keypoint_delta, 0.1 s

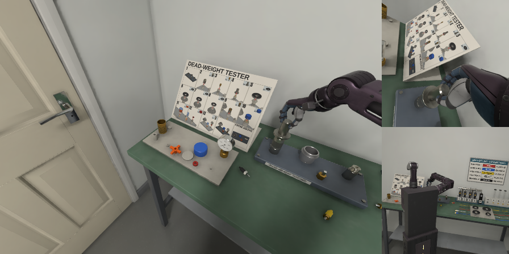R 332 338 431, -1 100 1, -18 -1 98, 23, tips 13 22 104, 20 57 105, 5 58 105, -9 35 47, -18 35 43. Base. Head -7 40. Camera 506, 0 64 77, 100 0 0

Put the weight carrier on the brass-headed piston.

R500505500497499515503500485t502519494i498489497m500491497r500500500l500499501 B500500500
